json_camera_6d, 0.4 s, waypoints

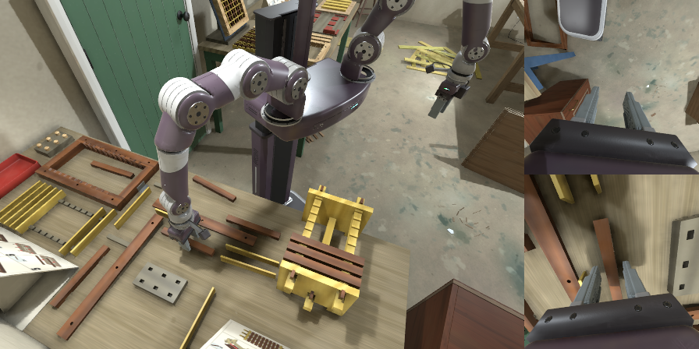R -234 216 885, -2 66 75, -41 68 -61, 40. L 631 -228 976, -2 66 75, 77 -47 43, 44. Base. Camera 845, 2 -66 -75
{"right": {"position": [-0.234, 0.216, 0.885], "rotation": [0.912, 0.320, -0.256, -0.409, 0.681, -0.607], "gripper": 0.040}, "left": {"position": [0.631, -0.228, 0.976], "rotation": [-0.637, -0.586, 0.502, 0.771, -0.468, 0.432], "gripper": 0.044}, "base": [0.000, 0.000, 0.000]}

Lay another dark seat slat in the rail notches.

{"right": {"position": [-0.235, 0.221, 0.890], "rotation": [0.912, 0.322, -0.253, -0.409, 0.678, -0.611], "gripper": 0.040}, "left": {"position": [0.631, -0.228, 0.976], "rotation": [-0.637, -0.586, 0.501, 0.771, -0.467, 0.433], "gripper": 0.044}, "base": [0.000, 0.000, 0.000]}
